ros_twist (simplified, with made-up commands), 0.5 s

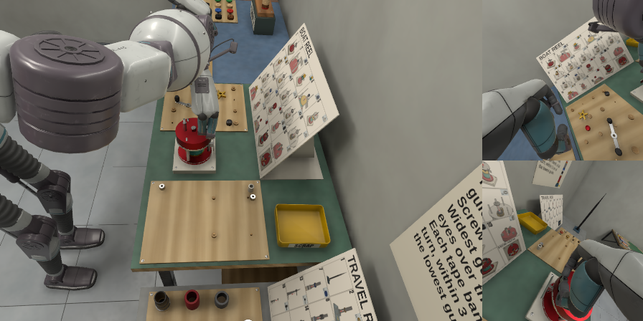R 643 -7 108, 0 0 -100, 7 -100 0, 1, tips 23 42 133, 27 73 135, 9 54 84. L 607 305 188, 0 0 -100, -100 0 0, 13, tips 24 -35 134, 26 -81 135, 9 -54 93. Base. Camera 643 -603 728, 11 62 -78, 99 -7 8

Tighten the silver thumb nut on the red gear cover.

right_twist: {linear: {x: 0.001, y: 0.001, z: 0.000}, angular: {x: 0.01, y: -0.01, z: -0.01}}
right_gripper: {position: 0.007}
right_thumb: {thumb_x: -0.001, thumb_y: -0.013, thumb_z: 0.000}
right_index: {index_x: -0.003, index_y: 0.013, index_z: 0.000}
right_middle: {middle_x: 0.000, middle_y: 0.000, middle_z: 0.000}
left_twist: {linear: {x: 0.000, y: 0.000, z: 0.000}, angular: {x: 0.00, y: 0.00, z: 0.00}}
left_gripper: {position: 0.013}
left_thumb: {thumb_x: 0.000, thumb_y: 0.000, thumb_z: 0.000}
left_index: {index_x: 0.000, index_y: 0.000, index_z: 0.000}
left_middle: {middle_x: 0.000, middle_y: 0.000, middle_z: 0.000}
cmd_vel: {linear: {x: 0.000, y: 0.000}, angular: {z: 0.000}}
